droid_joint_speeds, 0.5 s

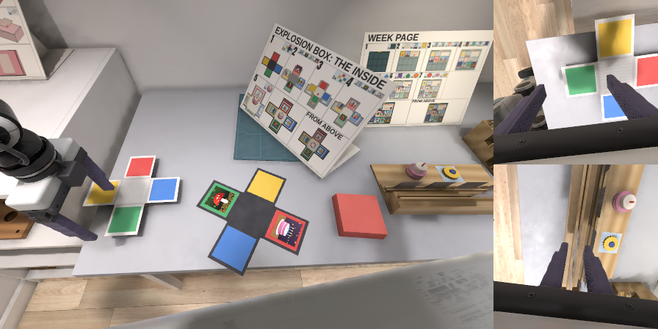R joints 90 109 -98 91 -89 73 -98, 283 -659 127, 14 -3 -99, 97 -18 15, 28. L joints 102 61 -115 117 -91 74 -42, 398 278 116, 0 0 -100, 99 -11 0, 108. Torso joints 404. Base. Head -10 54. Camera 142 -13 563, 58 -10 -81, -17 -98 0

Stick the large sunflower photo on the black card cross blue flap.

[0.00, 0.00, 0.00, 0.00, 0.00, 0.00, 0.00, 0.97, 0.00, 0.00, 0.00, 0.00, 0.00, 0.00, 0.00, 0.15, 0.000, 0.000, 0.000, 0.000, 0.00, 0.00]
